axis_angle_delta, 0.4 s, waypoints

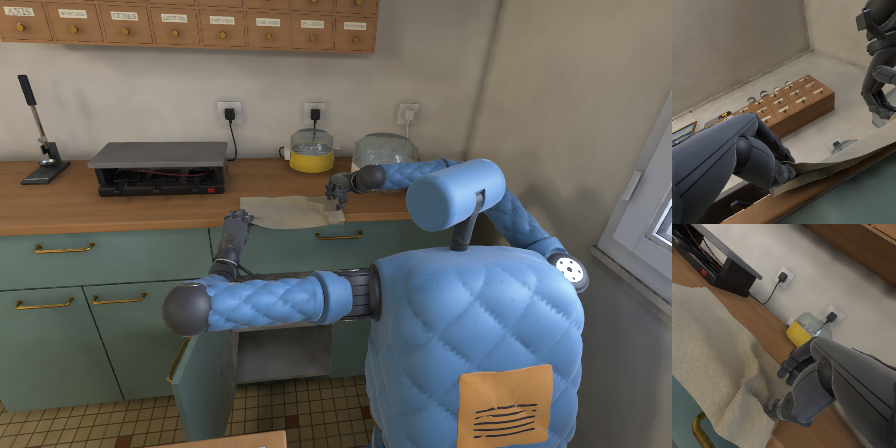R 602 213 905, 32 11 -94, 89 29 34, 30, tips 17 24 123, 26 70 125, 6 70 124, -15 70 121. L 529 477 894, 96 -26 -13, -12 4 -99, 0, tips 16 -36 124, 24 -50 125, 6 -47 125, -13 -48 121. Camera -451 408 1462, 84 -16 -51, -16 -99 5

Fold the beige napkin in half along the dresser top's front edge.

right position: 0.0 0.1 -0.3; rotation: -0.52 -0.76 0.38 0.1; gripper: 3.5; thumb: -0.1 -0.5 0.0; index: 0.0 0.0 0.0; middle: 0.0 0.0 0.0; ring: 0.0 0.0 0.0
left position: -0.1 0.0 -0.3; gripper: 0.0; thumb: 0.2 -1.7 -0.6; index: -0.1 0.9 -0.3; middle: 0.0 0.4 -0.2; ring: 0.0 -0.1 0.0
